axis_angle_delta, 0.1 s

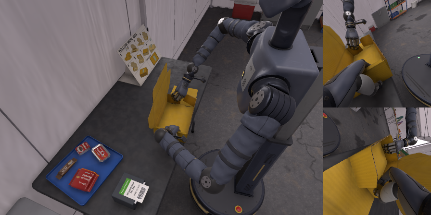R 437 -208 802, 48 4 -87, -9 100 0, 0, tips 12 41 122, 17 53 125, 4 53 125, -13 52 122, -29 52 109. L 378 83 781, -17 -8 -98, 5 99 -9, 8, tips 17 -39 123, 21 -61 123, 4 -63 123, -12 -62 121, -28 -66 109. Base. Camera 272 733 1759, 19 -65 -73, -97 -25 -3

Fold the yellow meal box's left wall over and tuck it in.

right position: 0.0 -0.3 -1.4; rotation: -0.26 0.96 -0.05 1.5; thumb: 0.6 2.6 -1.3; index: 0.3 -1.6 -0.7; middle: 0.1 -0.7 -0.3; ring: 0.1 -0.5 -0.3; little: 0.1 -0.2 -0.1
left position: 0.0 0.4 -2.0; rotation: 0.17 0.92 0.34 3.7; gripper: 2.0; thumb: -0.4 2.0 0.1; index: -0.1 0.9 -0.3; middle: 0.0 0.0 0.0; ring: 0.0 0.1 0.0; little: 0.1 0.0 0.0
base: 0.0 0.0 0.0
